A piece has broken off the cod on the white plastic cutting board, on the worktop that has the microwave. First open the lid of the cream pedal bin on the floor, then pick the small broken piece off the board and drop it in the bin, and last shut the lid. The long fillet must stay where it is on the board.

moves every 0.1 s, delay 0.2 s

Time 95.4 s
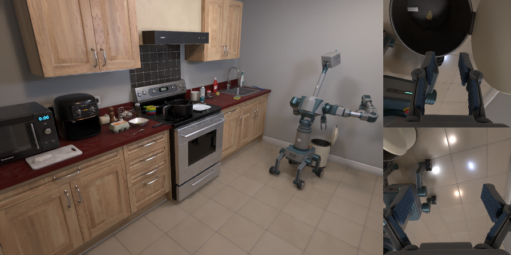C521 R993706868500600500557500418096e966685801 L942772946517598491587480454031e867729996

L516463492500500500494
L520467489
L524471487
L529478485
L532485483
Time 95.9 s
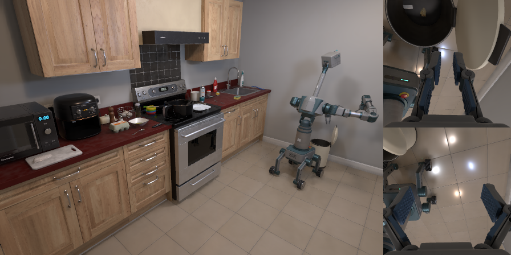C521 R993706868500600500557500418096e966685801 L951752941517598491587481454018e880719993

L534495482
L532502484
L518503490
L505500497
hold
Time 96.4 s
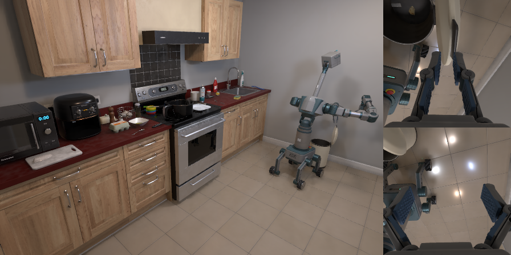C521 R993706868500600500557500418096e966685801 L968746932516598491587482454018e894712980

hold
hold
L499499500
L501503499
L504511497e504500493
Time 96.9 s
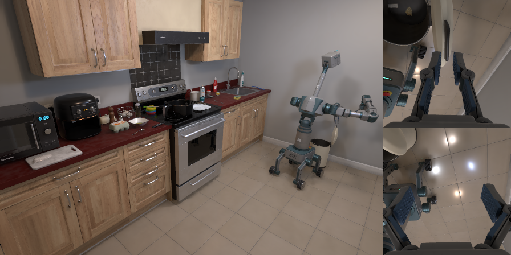C521 R993706868500600500557500418096e966685801 L970747931517598491587481454018e895712978

L505516497
L503516499
L500513499
L499511499
L499508499
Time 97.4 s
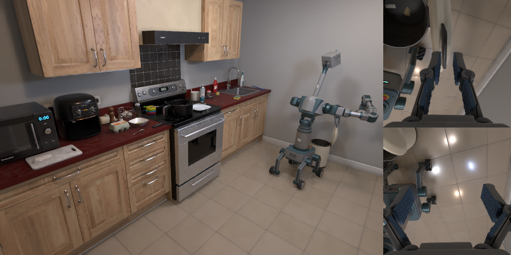C521 R993706868500600500557500418096e966685801 L972754930517598491587481454018e895714976

L499505500
L499502500
hold
hold
hold
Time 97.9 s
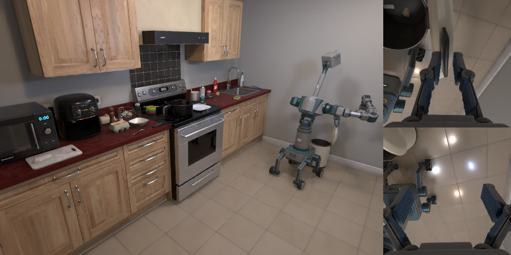C521 R993706868500600500557500418096e966685801 L972758930517598491587481454018e894716976

L495497502
L491497505
L490498506499500498500
L489499505499499497500
L486499506498500496500
